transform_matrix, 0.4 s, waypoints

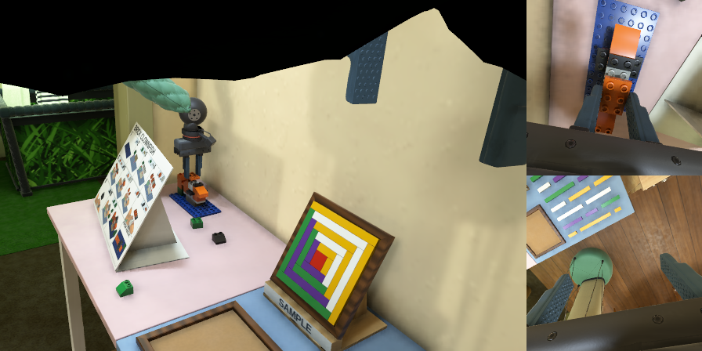R 599 -433 618, 0 0 -100, 0 -100 0, 110. L 724 717 107, 0 0 -100, -97 -26 0, 31. Base. Camera 423 -633 672, 35 86 -38, 93 -35 6
right matrix: 1.000 0.000 -0.002 0.599 0.000 -1.000 -0.001 -0.433 -0.002 0.001 -1.000 0.618; gripper: 0.110
left matrix: 0.262 -0.965 -0.003 0.724 -0.965 -0.262 -0.002 0.717 0.002 0.003 -1.000 0.107; gripper: 0.031
base: 0.000 0.000 0.000

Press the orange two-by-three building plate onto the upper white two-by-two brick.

right matrix: 1.000 0.000 -0.002 0.599 0.000 -1.000 0.001 -0.433 -0.002 -0.001 -1.000 0.618
left matrix: 0.259 -0.966 0.002 0.725 -0.966 -0.259 0.001 0.716 -0.001 -0.002 -1.000 0.101; gripper: 0.021
